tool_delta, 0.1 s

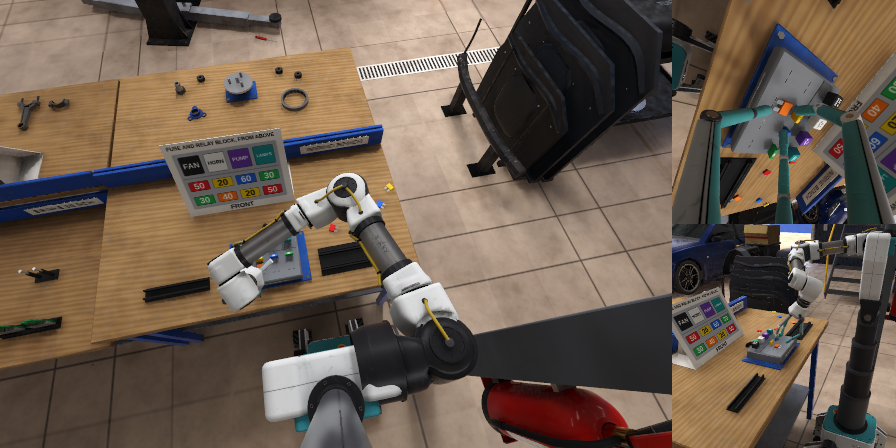R -263 1032 289, -8 90 44, -17 -45 88, 40, tips 0 -28 199, 22 13 199, -23 13 199. Base. Camera 1136, 0 91 41, 100 0 0

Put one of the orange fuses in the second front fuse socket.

R499507505538501499501t500498501i503502501m497502501 B500500500
